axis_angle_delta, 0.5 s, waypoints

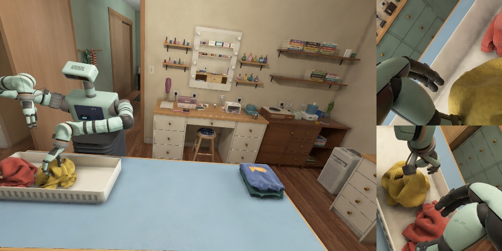R 473 -111 1083, -23 -11 -97, 87 41 -26, 52, tips 12 7 104, 18 72 105, 3 72 105. L 606 28 902, 0 0 -100, -97 24 0, 49, tips 13 -9 104, 18 -70 105, 3 -70 105. Base. Camera 1316 589 1514, -91 10 -41, 6 99 11

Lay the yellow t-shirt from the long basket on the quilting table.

right position: 0.0 0.0 0.0; gripper: 5.2; thumb: 0.0 0.1 0.0; index: 0.0 0.0 0.0; middle: 0.0 0.0 0.0
left position: 0.0 0.0 -2.0; rotation: -0.51 -0.80 0.30 0.1; gripper: 4.5; thumb: 0.0 -0.3 0.0; index: 0.0 0.3 0.0; middle: 0.0 0.3 0.0
base: 0.0 0.0 0.0
